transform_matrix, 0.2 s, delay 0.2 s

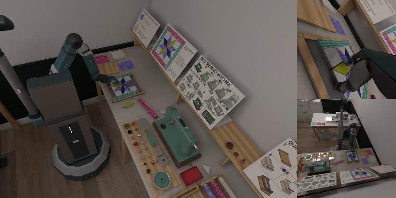R 142 -435 30, -13 -23 -96, 39 -91 16, 41, tips 15 8 125, 15 85 126, 6 43 74. Base. Camera -1041 -127 1247, 57 -32 -75, -42 -90 7
matrix: 0.912 0.388 -0.130 0.142 0.353 -0.907 -0.230 -0.435 -0.207 0.164 -0.964 0.030; gripper: 0.041; thumb: 0.015 0.008 0.125; index: 0.015 0.085 0.126; middle: 0.006 0.043 0.074
base: 0.000 0.000 0.000

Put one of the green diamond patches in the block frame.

matrix: 0.912 0.388 -0.130 0.143 0.353 -0.906 -0.232 -0.437 -0.207 0.166 -0.964 0.029
